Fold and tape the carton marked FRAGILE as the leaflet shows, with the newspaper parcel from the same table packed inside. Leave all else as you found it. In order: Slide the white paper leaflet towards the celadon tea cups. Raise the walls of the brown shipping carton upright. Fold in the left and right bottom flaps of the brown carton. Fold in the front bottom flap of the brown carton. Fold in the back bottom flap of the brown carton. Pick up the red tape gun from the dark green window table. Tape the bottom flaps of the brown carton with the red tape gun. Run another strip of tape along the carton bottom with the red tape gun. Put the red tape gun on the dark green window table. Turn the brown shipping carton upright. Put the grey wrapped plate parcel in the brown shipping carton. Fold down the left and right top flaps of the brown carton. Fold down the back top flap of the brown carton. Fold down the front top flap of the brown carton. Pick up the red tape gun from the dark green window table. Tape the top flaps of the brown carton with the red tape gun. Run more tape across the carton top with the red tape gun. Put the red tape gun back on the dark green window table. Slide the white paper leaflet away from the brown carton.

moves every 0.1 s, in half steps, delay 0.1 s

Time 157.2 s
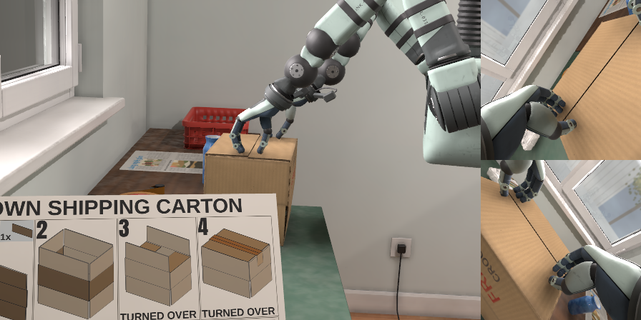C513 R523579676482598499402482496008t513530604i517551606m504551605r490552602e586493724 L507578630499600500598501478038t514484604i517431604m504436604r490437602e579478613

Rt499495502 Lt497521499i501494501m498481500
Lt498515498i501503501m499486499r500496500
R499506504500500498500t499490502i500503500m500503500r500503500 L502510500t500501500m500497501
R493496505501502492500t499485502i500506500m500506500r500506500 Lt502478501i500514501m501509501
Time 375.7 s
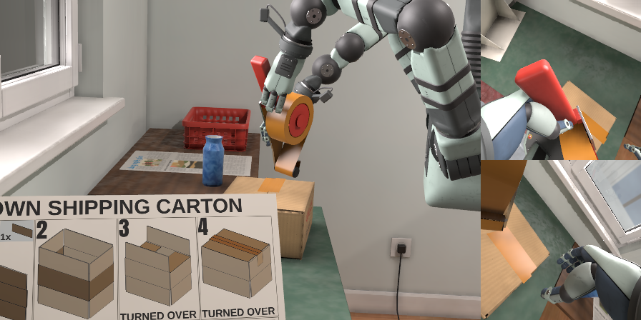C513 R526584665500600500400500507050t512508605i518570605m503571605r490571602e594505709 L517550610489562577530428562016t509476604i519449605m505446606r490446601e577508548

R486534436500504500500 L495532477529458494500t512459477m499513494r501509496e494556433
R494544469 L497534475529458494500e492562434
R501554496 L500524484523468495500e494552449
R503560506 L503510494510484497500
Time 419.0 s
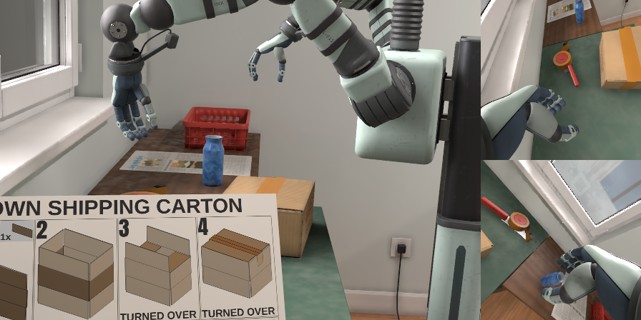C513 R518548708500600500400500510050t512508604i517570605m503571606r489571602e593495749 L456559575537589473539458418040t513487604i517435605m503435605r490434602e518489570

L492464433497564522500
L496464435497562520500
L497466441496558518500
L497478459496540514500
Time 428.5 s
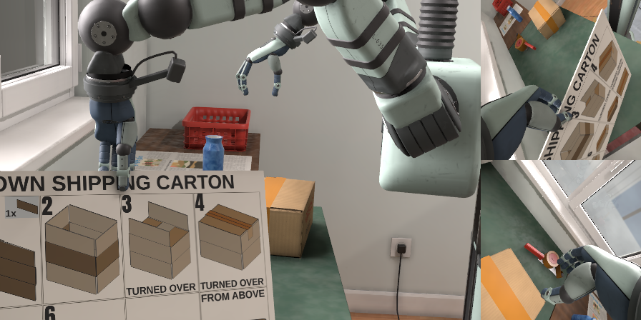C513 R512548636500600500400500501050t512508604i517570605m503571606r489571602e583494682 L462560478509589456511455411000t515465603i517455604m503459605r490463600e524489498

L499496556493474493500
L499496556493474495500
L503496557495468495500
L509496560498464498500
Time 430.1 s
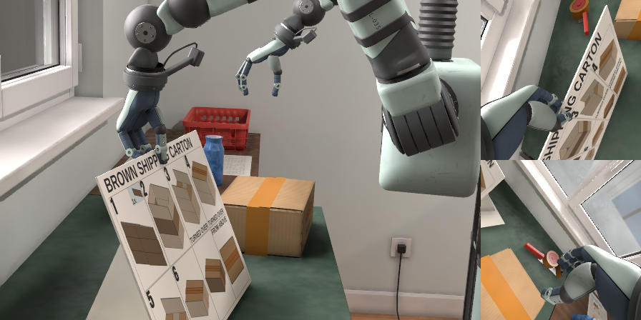C513 R512548637500600500400500501050t512508604i517570605m503571606r489571602e583494682 L470563523546587480574450454000t514465603i517455604m503459605r490463601e533478516

L511500526500486500500t499464475m502515490r500501500
hold
hold
hold
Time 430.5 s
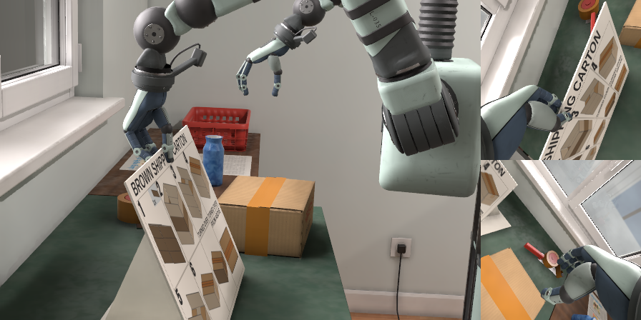C513 R512548637500600500400500501050t512508604i517570605m503571606r489571602e583494682 L471563526547587483577451459000t514465603i517455604m503459605r490462601e534477517

hold
hold
L500498498
hold
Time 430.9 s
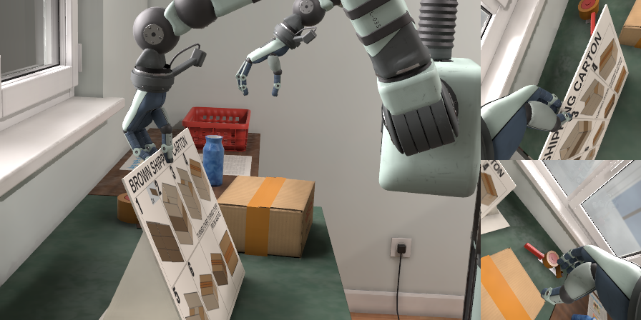C513 R512548637500600500400500501050t512508604i517570605m503571606r489571602e583494682 L470563526547587483577451459000t514465603i517455604m503459605r490463601e534477516

hold
hold
L502504496500498498500
L501512494499498496500
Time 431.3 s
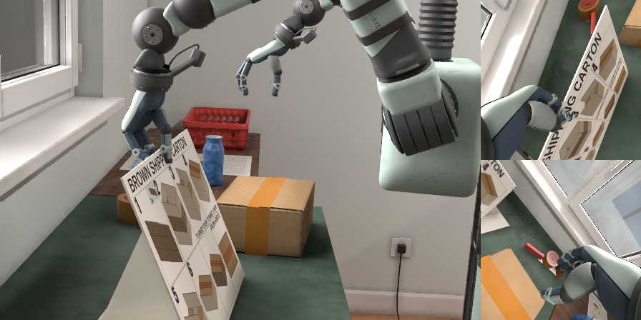C513 R512548637500600500400500501050t512508604i517570605m503571606r489571602e583494682 L470564526547587484577450459000t514465603i517455604m503459605r490463601e533478516

L501514494499498494500
L501514494499498494500t498464475r501502499
L501516494499498494500
L501512496
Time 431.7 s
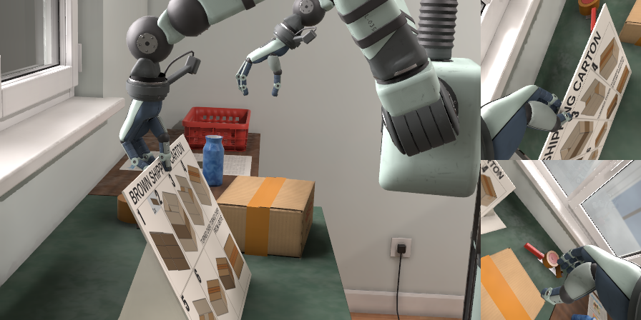C513 R512548637500600500400500501050t512508604i517570605m503571606r489571602e583494682 L470567525551584484575447461000t514465603i517455604m503459605r490462601e530480516

L502506498500498498500
hold
hold
Lr500501500
L504504499t500472484i499517492m501511493
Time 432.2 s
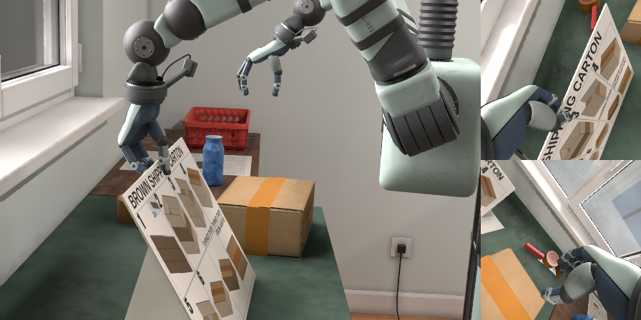C513 R512548637500600500400500501050t512508604i517570605m503571606r489571602e583494682 L470568525552584484575446462000t514466604i517455604m504459605r490462602e529480516

Lt498489496i500506498m501504498
Lt499500500i500499500m500499500r500500499
Lt499500500r500499500
Lt499500499i500499500m499499500r500498500
Li500499500m500499500r500498500
Lt500502499i500497500m500497500r500496500
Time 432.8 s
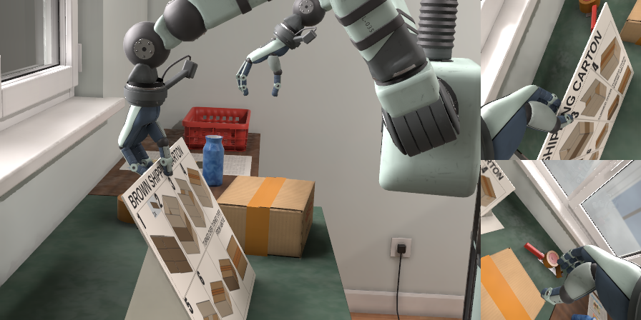C513 R512548637500600500400500501050t512508604i517570605m503571606r489571602e583494682 L470568525552584484575446462001t514469604i517453605m503457605r490461601e529480516

Lt499506500i500492500m500490500r500492500
Lt499511500i500488500m500486500r500483501
Lt499512501i500487501m500486500r500482501
Lt500512501i500488501m500487500
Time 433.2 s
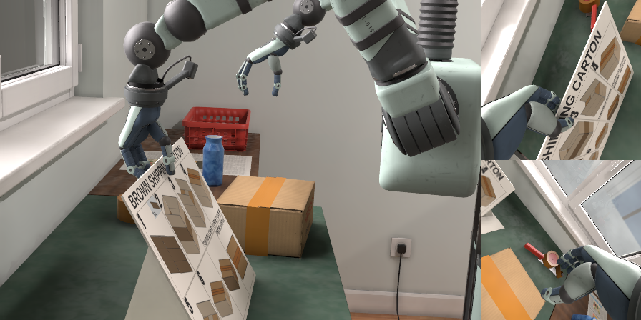C513 R512548637500600500400500501050t512508604i517570605m503571606r489571602e583494682 L470568524552584484575446462022t513478604i517442605m503444605r490446602e529480516

Lt500509500i500490500m500490500r500489500
Lt500506500i500495500r500492500
hold
Li500501500
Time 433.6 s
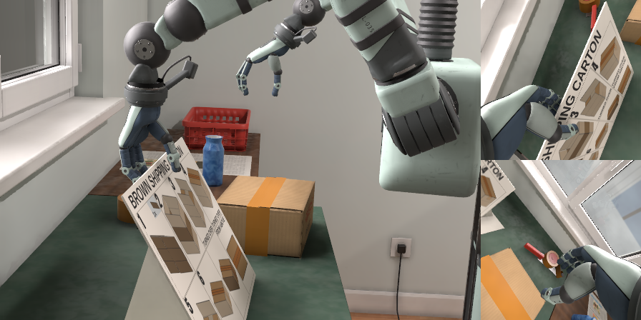C513 R512548637500600500400500501050t512508604i517570605m503571606r489571602e583494682 L470568525552584484575446462041t513487604i517433605m503435605r490434602e529480516

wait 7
L500494500
L494476499
L486456500
L480446499
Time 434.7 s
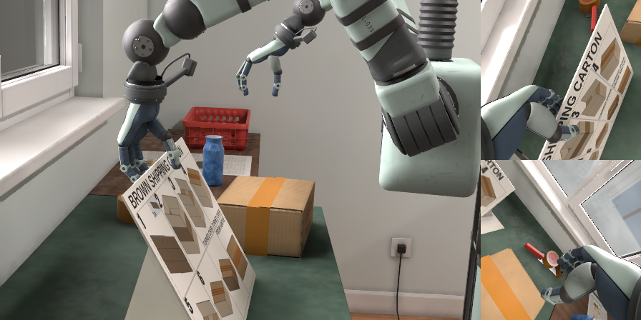C513 R512548637500600500400500501050t512508604i517570605m503571606r489571602e583494682 L468563525552584484575446462041t513487604i517434605m503434605r490434602e530480516

L478444501
L478444499
L480448499
L488468498
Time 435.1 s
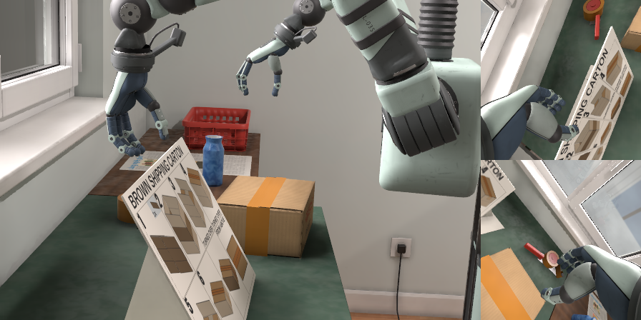C513 R512548637500600500400500501050t512508604i517570605m503571606r489571602e583494682 L464553525552584484575446462041t513487604i517434605m503434605r490434602e530480517

hold
hold
hold
B497500500
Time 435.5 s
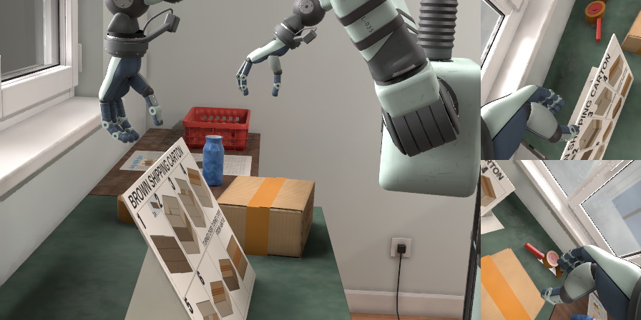C513 R512548637500600500400500501050t512508604i517570605m503571606r489571602e583494682 L462550525552584484575446462041t513487604i517434605m503434605r490434602e529480517

B487500500
B474500500
B461500501
B451500501
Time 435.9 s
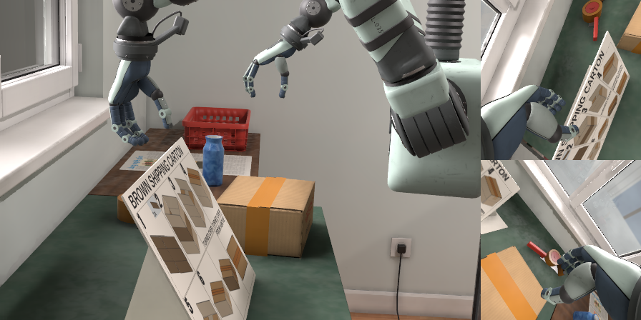C513 R521549634501600500400501501050t512508604i517570605m503571606r489571602e594494680 L472551522553584484575446462041t513487604i517434605m503434605r490434602e540480514

B443500500
B439500500
B439500501
B442500501
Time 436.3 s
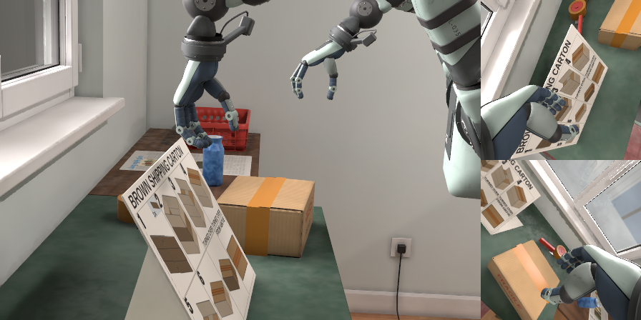C513 R547548628500600500400500501050t512508604i517570605m503571606r489571602e618494674 L498550516552584484575446462041t513487604i517434605m503434605r490434602e565480508

B449500500
B457500499
B469500500
B482499502
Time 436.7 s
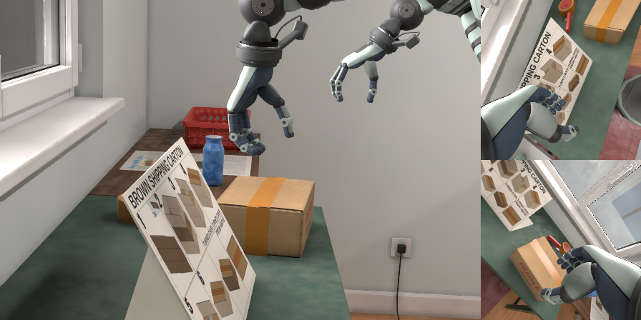C513 R565548625500600500400500501050t512508604i517570605m503571606r489571602e638495671 L516550513552584484575446462041t513487604i517434605m503434605r490434602e585479504

hold
hold
hold
hold
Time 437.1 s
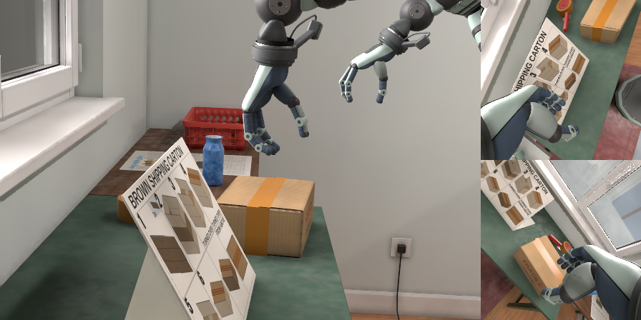C513 R565548624501600500400501501050t512508604i517570605m503571606r489571602e639494670 L516551511553583485575446462041t513487604i517434605m503434605r490434602e587479503

hold
hold
hold
hold
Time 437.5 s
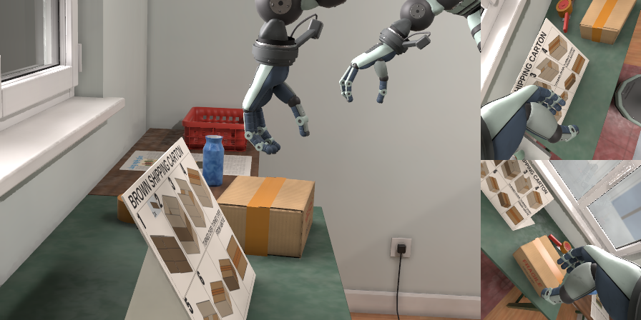C513 R566548624500600500400500501050t512508604i517570605m503571606r489571602e640494670 L518550512552584484575446462041t513487604i517434605m503434605r490434602e588478503

hold
hold
R506502501
hold
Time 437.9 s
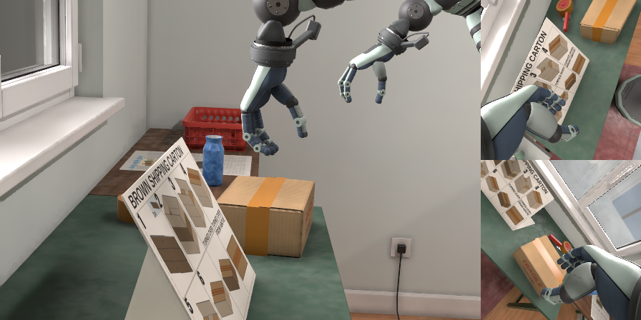C513 R566548624500600500400500501050t512508604i517570605m503571606r489571602e640494671 L517550512552584484575446462041t513487604i517434605m503434605r490434602e587478503

R504500499 L506502499
L504502499
hold
hold
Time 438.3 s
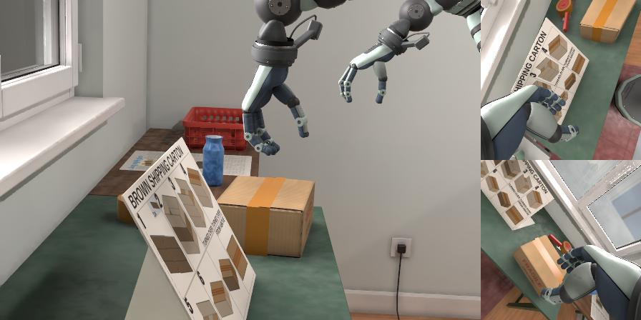C513 R566548624500600500400500501050t512508604i517570605m503571606r489571602e640494671 L517550512552584484575446462041t513487604i517434605m503434605r490434602e588478503

hold
hold
hold
hold
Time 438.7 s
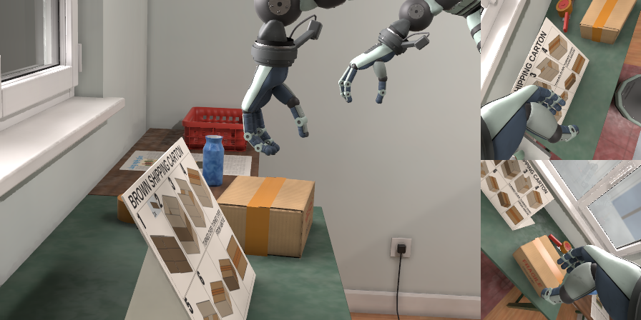C513 R566548624500600500400500501050t512508604i517570605m503571606r489571602e640494671 L517550512552584484575446462041t513487604i517434605m503434605r490434602e588478503

hold
hold
hold
hold
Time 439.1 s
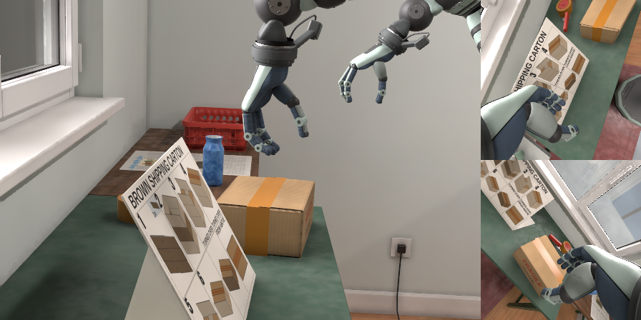C513 R566548624500600500400500501050t512508604i517570605m503571606r489571602e640494671 L517550512552584484575446462041t513487604i517434605m503434605r490434602e588478503

done
